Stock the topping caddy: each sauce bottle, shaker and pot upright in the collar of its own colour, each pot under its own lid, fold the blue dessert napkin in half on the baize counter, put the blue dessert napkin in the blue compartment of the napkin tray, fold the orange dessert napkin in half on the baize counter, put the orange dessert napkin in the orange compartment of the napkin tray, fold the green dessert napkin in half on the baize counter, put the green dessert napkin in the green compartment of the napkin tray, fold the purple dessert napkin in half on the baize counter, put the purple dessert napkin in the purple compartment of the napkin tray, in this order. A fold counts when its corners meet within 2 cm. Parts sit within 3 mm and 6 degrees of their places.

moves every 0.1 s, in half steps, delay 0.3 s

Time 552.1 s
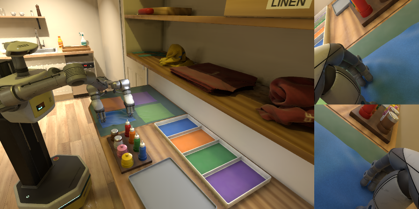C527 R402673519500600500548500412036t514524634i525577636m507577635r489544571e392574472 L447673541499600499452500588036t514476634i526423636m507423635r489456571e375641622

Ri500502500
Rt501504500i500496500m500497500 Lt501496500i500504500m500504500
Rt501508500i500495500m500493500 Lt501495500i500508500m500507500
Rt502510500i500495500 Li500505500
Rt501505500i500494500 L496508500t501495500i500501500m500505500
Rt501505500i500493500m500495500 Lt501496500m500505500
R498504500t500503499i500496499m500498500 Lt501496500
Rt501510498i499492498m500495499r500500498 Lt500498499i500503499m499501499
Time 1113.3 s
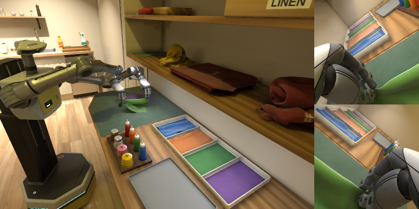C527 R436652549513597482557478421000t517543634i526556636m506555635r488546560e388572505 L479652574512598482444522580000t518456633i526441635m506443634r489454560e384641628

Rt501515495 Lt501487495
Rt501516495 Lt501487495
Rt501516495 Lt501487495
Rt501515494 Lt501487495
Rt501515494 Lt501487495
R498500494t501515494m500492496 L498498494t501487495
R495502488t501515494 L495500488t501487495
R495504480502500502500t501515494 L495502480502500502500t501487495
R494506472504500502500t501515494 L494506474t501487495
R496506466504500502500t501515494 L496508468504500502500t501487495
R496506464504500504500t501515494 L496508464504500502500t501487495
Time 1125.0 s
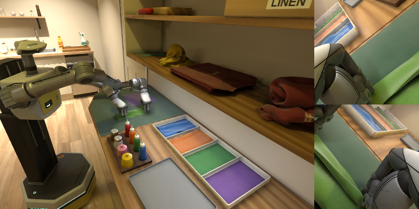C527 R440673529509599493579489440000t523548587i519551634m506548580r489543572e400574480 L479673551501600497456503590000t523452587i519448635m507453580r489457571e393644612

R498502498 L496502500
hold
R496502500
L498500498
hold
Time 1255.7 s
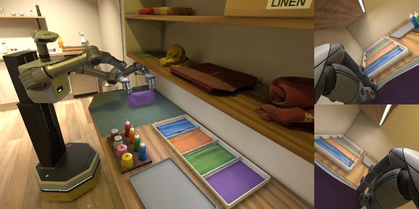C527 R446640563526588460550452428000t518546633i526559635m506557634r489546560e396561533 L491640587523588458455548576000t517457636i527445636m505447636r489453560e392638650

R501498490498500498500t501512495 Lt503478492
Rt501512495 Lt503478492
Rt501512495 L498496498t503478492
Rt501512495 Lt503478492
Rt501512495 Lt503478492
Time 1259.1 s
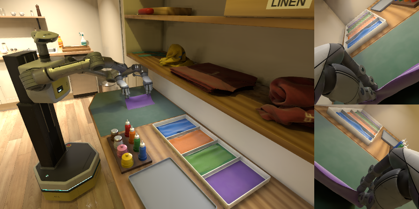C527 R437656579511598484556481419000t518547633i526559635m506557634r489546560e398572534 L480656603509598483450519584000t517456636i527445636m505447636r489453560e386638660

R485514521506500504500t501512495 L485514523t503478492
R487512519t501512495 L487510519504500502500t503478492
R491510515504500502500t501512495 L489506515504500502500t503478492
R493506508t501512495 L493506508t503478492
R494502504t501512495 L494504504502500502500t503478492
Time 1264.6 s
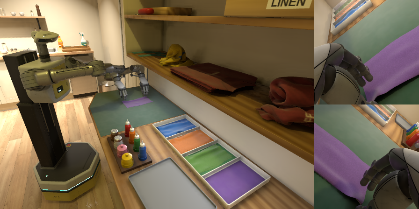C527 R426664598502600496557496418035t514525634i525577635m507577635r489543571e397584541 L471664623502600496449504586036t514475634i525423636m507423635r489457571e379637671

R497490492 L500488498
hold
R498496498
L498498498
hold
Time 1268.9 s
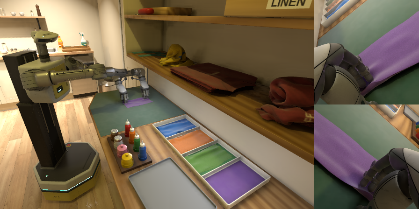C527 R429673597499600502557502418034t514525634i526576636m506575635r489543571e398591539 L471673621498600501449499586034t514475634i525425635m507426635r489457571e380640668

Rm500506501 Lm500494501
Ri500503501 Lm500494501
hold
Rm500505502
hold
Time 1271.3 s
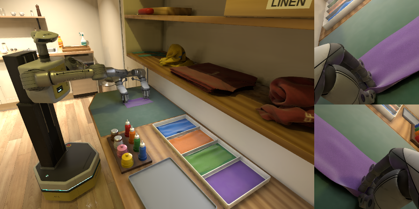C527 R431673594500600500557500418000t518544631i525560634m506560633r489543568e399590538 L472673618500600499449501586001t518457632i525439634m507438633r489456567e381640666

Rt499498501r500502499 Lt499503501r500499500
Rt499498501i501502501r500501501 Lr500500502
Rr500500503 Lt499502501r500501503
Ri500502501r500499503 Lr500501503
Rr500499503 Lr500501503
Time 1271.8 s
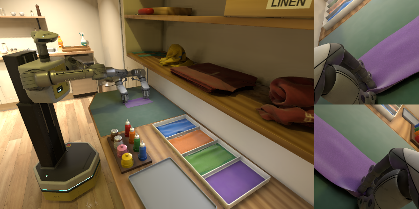C527 R431673594500600499557500418004t517540634i525559634m506561634r489545564e399590538 L472673618500600499449501586005t517460633i525440634m507438634r489455565e381640666

Rt500504499i500499500m500499500 Lt500497499i500501500m500501500r500500502
R498502498t501510497i500497499m500496499r500500499 Lt500491497i500503499m500504499r500499499
Rt501515495i499494498m500494498r500500497 L498504498t501486495i499506498m499506498r500500497
R500500496t501513495m500494498 L498502498t501488496m499506498r500500497
Rt501513495i499494498r500501497 Lt500489496i499505499r500500497
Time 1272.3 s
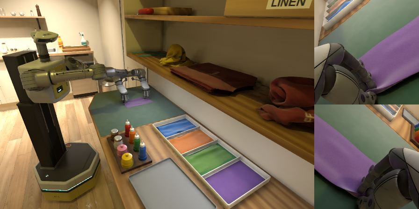C527 R431673594500600499557500418001t517542633i525558634m506559634r489544568e399590538 L472673618500600499449501586002t517458633i525440634m507439634r489456568e381640666

Rt501513496r500501497 Lt500489496r500499497
Rt501513496r500501497 L500500498t501489496r500499497
R498498498t501513495i499494498m499495498r500501497 L500498498t501488496i499505498m500504498r500499497
Rt501513495i499493498m499494497 Lt501488496r500499498
R498498498t501514495r500501498 L498498500t501488496r500499498
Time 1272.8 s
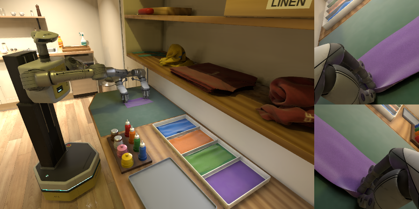C527 R431673594500600500557500418000t517543633i525558634m507558634r489545563e399590538 L472673618500600499449501586000t518456633i525442634m506442633r489455563e381640666

Rt501514495r500501499 Lt501489496i499506498r500499499
Rt501514495 Lt501489496
Rt501514495i498493497 Lt501489496
Rt501514495 Lt501489496
Rt501514495 Lt501489496m500504499
Rt501514495 Lt501489496
R498498498t501514495 Lt501488496
Rt501514495 L498500498t501488496i499507498
Rt501514495 Lt501488495m500504498
Rt501514494 Lt501488495
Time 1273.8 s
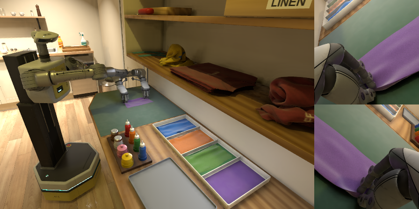C527 R431673594500600500557500418000t517543633i525558635m506558634r489546560e399590538 L473673618500600499449500586000t518455633i526442635m507443634r489454560e381640666

Rt501514494 Lt501487495i498508497m500505498
Rt501514495 Lt501487495
R498496498t501514495 Lt501487495
R498490498t501514495 L498492500t501487495
R498482500t501514495 L498484500t501487495
R496478500t501514495 L498476500t501487495
R496476502t501514495 L498472500t501487495
R496472502t501514495 L498470502t501487495
R496470502t501514495 L498472504t501487495
R496472500t501514495 L498472502t501487495
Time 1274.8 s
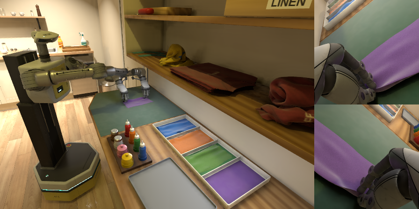C527 R431669594500600500557500418000t517543633i525558635m506558634r489546560e399587537 L473670619500600499449500586000t518455633i526442635m507444634r489454560e381639667

R496476500t501514495 L496476500t501487495
R498484498t501514495 L496484500t501487495
R498492498t501514494 Lt501487495
Rt501514494 Lt501487495
Rt501514494 Lt501487495
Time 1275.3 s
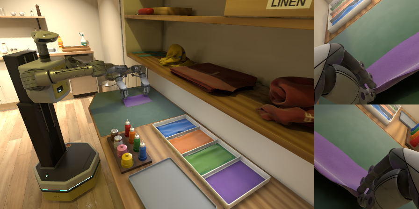C527 R430663595500600500557500418000t517544633i525558635m506558634r489546560e399584537 L472664619500600499449500586000t518455633i526442635m507444634r489454560e382636668

R498498498t501514495 L498496496t501487495
R498490496498500498500t501514495 L498488496498500498500t501487495
R500482496496500496500t501514495 L498480494494498496500t501487495
R502474494492500495500t501514495 L500472494492498495500t501487495
R501470492490500493500t501514495 L501466490490498495500t501487495
R501466490487498491500t501514495 L503460486488498493500t501487495
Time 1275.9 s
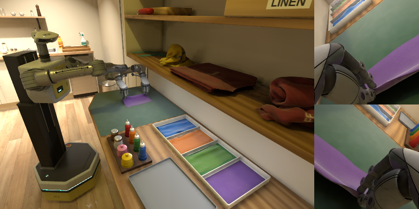C527 R431662595500600498557499418000t517544633i525558635m506558634r489546560e398582538 L473662619500600498449502586000t518455633i526442635m507444634r489454560e382636668

R503466488487498491500t501514495 L505458484487498491500t501487495
R507464484485500491500t501514495 L509462483485498491500t501487495
R509464479485500489500t501514495 L511464481483498491500t501487495
R510466475483500489500t501514495 L513466477483498489500t501487495
R510470473483500489500t501514495 L512468475483498489500t501487495
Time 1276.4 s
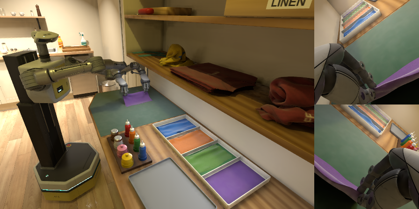C527 R432654593507599489558486419000t517544633i525558635m506558634r489546560e396577541 L474653616507599488448514584000t518455633i526442635m507444634r489454560e382636669

R512472473483500487500t501514494 L512472473483496489500t501487495
R514474473483500487500t501514494 L514476471483496489500t501487495
R516478471485500489500t501514495e491486509 L518478471485498489500t501487495
R518480469487500491500t501514495m500494498e489478509 L520482471487498491500t501487495
R522484467490500493500t501513495e490476507 L522484467490498493500t501487495
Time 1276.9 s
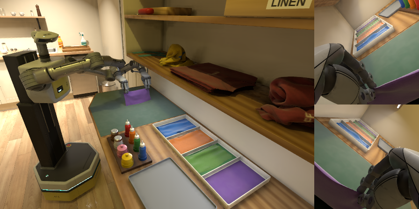C527 R436646586518595474555469423000t518544633i525558635m506558634r489546560e394572542 L479645610516595474448531580000t518455633i526442635m507444634r489454560e382638666

R524486466492500495500t501513495e492480505 L524486466492498495500t501487495
R524492466494500496500t501514495i498492497m500494497e498490498 L526490464494498494500t501487495
R526492466494500494500t501514495 L526492466494498494500t501487495
R526492468494498494500t501514495 L526492466494498494500t501487495
R524492468494498494500t501514494 L524492466494498494500t501487495
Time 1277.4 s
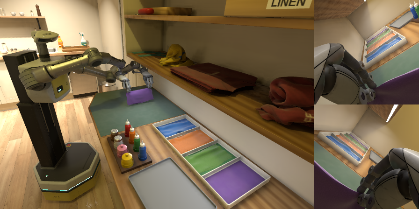C527 R443642578524591465553458426000t518544633i525558635m506557634r489546560e392565543 L485642601523591465449542575000t518455633i526442635m507444634r489454560e386639660

R524494466494500494500t501514494 L524490466492500495500t501487495
R524494464492500495500t501514494 L524492468492500495500t501487495
R526494464492500495500t501514495 L526494468494498494500t501487495
R526494466494500494500t501514495 L526492466494498494500t501487495
R526494466494500494500t501514495 L524492464494498492500t501487495
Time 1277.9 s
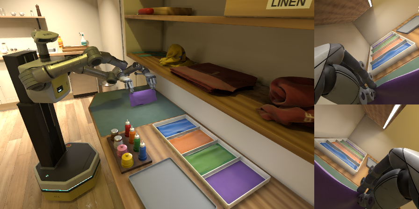C527 R450640569528587460551451429000t517544633i525558635m507557634r489546560e394564539 L493640593526587459451549572000t518455633i526442635m507444634r489454560e390639652

R524494466494498494500t501514494 L524494464494498492500t501487495
R524494466494498494500t501514494 L524494466494498494500t501487495
R524494464494500494500t501514494 L524494466494498494500t501487495
R524492464492500495500t501514495 L526494466492498495500t501487495
R524492466492500495500t501514495 L524494466494498494500t501487495
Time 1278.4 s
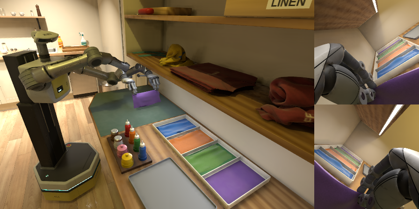C527 R458639561533583455549444433000t517544633i525558635m507557634r489546560e395564536 L500639584531583454452556568000t518455633i526442635m507444634r489454560e394638644

R520492471494498494500t501514495 L520494471494498494500t501487495
R516494475496498496500t501514495 L516494475t501487495
R513494481498500496500t501514494 L511494481496498496500t501487495
R507496486498500498500t501514494 L505494488t501487495
R501496492498500498500t501514494 L502496494t501487495
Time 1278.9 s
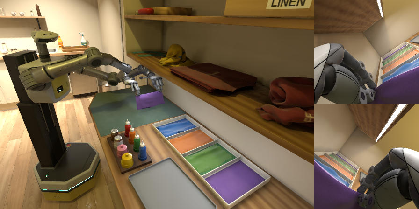C527 R464638552536579450547438437000t517543633i525557635m507557634r489546560e396564534 L507638576535579449454562564000t518455633i526442635m507444634r489454560e398636636

R500496496t501515495 Lt501487495
Rt501515495 Lt501487495
Rt501515495 Lt501487495
Rt501514494 Lt501487495
Rt501514494 Lt501487495
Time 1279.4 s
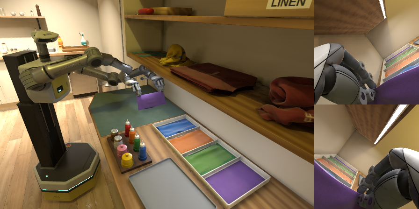C527 R466637550537577449546437438000t517544633i525557635m507557634r489546560e397564533 L509637574536578448454563563000t518455633i526442635m507444634r489454560e398635634

Rt501514494 Lt501487495
Rt501514495 L496496498t501487495
Rt501514495 Lt501487495
Rt501514495 Lt501487495
Rt501514494 Lt501487495
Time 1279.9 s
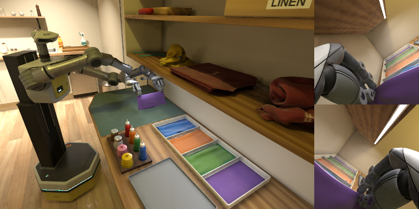C527 R466637550537577449546437438000t517544633i525558635m507557634r489546560e397564533 L509637574536578448454563563000t518455633i526442635m507444634r489454560e398635635

Rt501514494 Lt501487495
Rt501514494 Lt501487495
Rt501514495 Lt501487495
Rt501515495 Lt501487495
Rt501515495 Lt501487495
Rt501514494 Lt501487495
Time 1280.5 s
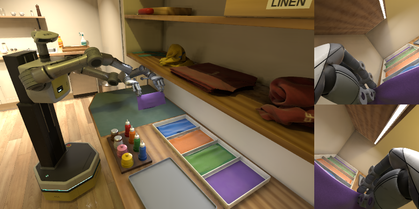C527 R466637550537577449546437438000t517543633i525557635m507557634r489546560e397564533 L509637574536578448454563563000t518455633i526442635m507444634r489454560e398635635

Rt501514494 Lt501487495
Rt501514494 Lt501487495
Rt501514495 Lt501487495
Rt501514495 Lt501487495
Rt501514495 Lt501487495
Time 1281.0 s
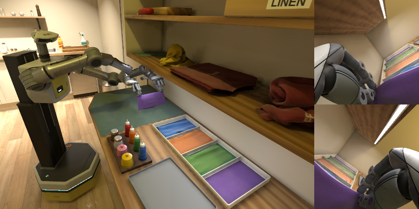C527 R466637550537577449546437438000t517544633i525557635m507557634r489546560e397564533 L509637574536578448454563563000t518455633i526442635m507444634r489454560e398635635

Rt501514494 Lt501487495
Rt501514494 Lt501487495
Rt501514494 Lt501487495
Rt501515495 Lt501487495
Rt501515495 Lt501487495
Rt501515495 Lt501487495
Rt501514494 Lt501487495
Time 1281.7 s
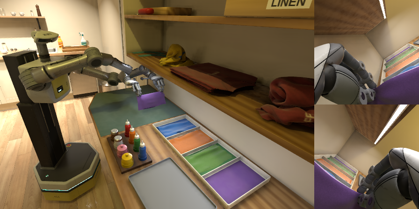C527 R466637550537577449546437438000t517544633i525557635m507557634r489546560e397564533 L509637574536578448454563563000t518455633i526442635m507444634r489454560e398635635

Rt501514494 Lt501487495
Rt501514494 Lt501487495
Rt501514495 Lt501487495
Rt501514495 Lt501487495
Rt501514495 Lt501487495
Rt501514494 Lt501487495
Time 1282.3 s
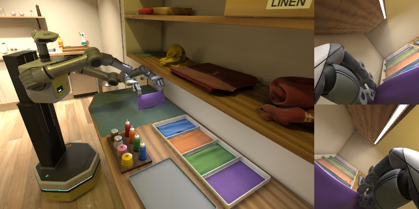C527 R466637550537577449546437438000t517544633i525557635m507557634r489546560e397564533 L509637574536578448454563563000t518455633i526442635m507444634r489454560e398635635

Rt501514494 Lt501487495
Rt501514494 Lt501487495
Rt501515495 Lt501487495
Rt501515495 Lt501487495
Rt501515495 Lt501487495
Rt501514494 Lt501487495
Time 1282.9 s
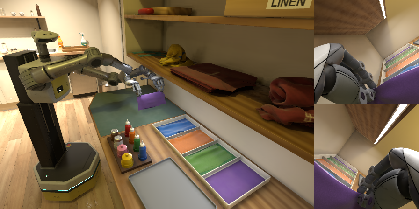C527 R466637550537577449546437438000t517543633i525557635m507557634r489546560e397564533 L509637574536578448454563563000t518455633i526442635m507444634r489454560e398635635

Rt501514494 Lt501487495
Rt501514494 Lt501487495
Rt501514495 Lt501487495
Rt501514495 Lt501487495
Rt501514495 Lt501487495
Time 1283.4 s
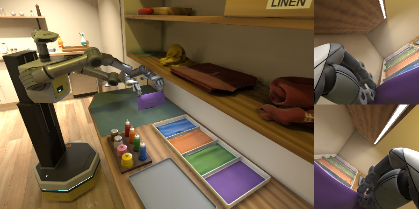C527 R466637550537577449546437438000t517544633i525558635m507557634r489546560e397564533 L509637574536578448454563563000t518455633i526442635m507444634r489454560e398635635

Rt501514494 Lt501487495
Rt501514494 Lt501487495
Rt501514494 Lt501487495
Rt501515495 Lt501487495
Rt501515495 Lt501487495
Rt501515495 Lt501487495
Rt501514494 Lt501487495
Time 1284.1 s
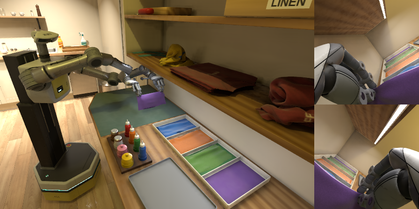C527 R466637550537577449546437438000t517543633i525557635m507557634r489546560e397564533 L509637574536578448454563563000t518455633i526442635m507444634r489454560e398635635

Rt501514494 Lt501487495
Rt501514494 Lt501487495
Rt501514495 Lt501487495
Rt501514495 Lt501487495
Rt501514495 Lt501487495
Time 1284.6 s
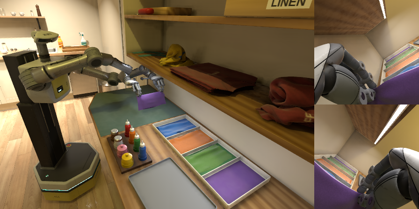C527 R466637550537577449546437438000t517544633i525558635m507557634r489546560e397564533 L509637574536578448454563563000t518455633i526442635m507444634r489454560e398635635

Rt501514494 Lt501487495
Rt501514494 Lt501487495
Rt501514494 Lt501487495
Rt501515495 Lt501487495
Rt501515495 Lt501487495
Rt501515495 Lt501487495
Rt501514494 Lt501487495
Rt501514494 Lt501487495
Rt501514494 Lt501487495
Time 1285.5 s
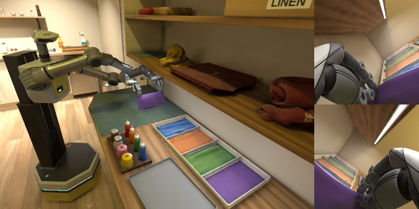C527 R466637550537577449546437438000t517544633i525558635m507557634r489546560e397564533 L509637574536578448454563563000t518455633i526442635m507444634r489454560e398635635

Rt501514495 Lt501487495
Rt501514495 Lt501487495
Rt501514495 Lt501487495
Rt501514494 Lt501487495
Rt501514494 Lt501487495
Rt501514494 Lt501487495
